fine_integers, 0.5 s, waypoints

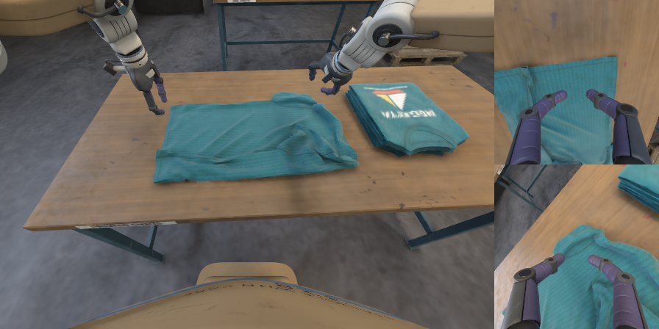R 665 -232 151, 67 2 -74, -51 -72 -48, 36, tips 0 -27 146, 0 26 147. L 583 258 131, 21 1 -98, 98 2 21, 30, tips 0 24 146, 0 -23 146. Base. Head 0 54. Camera 104 0 480, 58 0 -81, 0 -100 0
66459,-23209,15087,-24970,10028,-9490,3630,0,-2684,14645,0,2606,14701,58314,25810,13073,20896,21321,2277,2966,0,2352,14587,0,-2274,14610,0,0,0,-24,9414

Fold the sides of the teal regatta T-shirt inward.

66456,-23203,15123,-24960,10028,-9498,3671,0,-2762,14658,0,2597,14707,58352,25821,13119,20889,21314,2291,2958,0,2353,14582,0,-2264,14615,8394,512,-147,-34,9405
